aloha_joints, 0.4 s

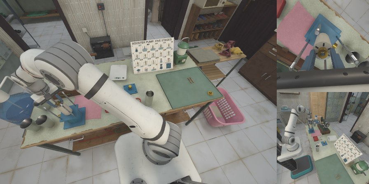R joints -52 42 80 0 58 -168, 451 495 235, 0 0 -100, -64 77 0, 36. Torso joints 580. Base. Camera -7 129 801, 56 -17 -81, -30 -96 0
[-0.902, 0.733, 1.394, 0.001, 1.013, -2.937, 0.33, 0.580, 0.000, 0.000, 0.000]

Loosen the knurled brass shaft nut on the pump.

[-0.902, 0.735, 1.392, 0.000, 1.012, -2.601, 0.33, 0.580, 0.000, 0.000, 0.000]
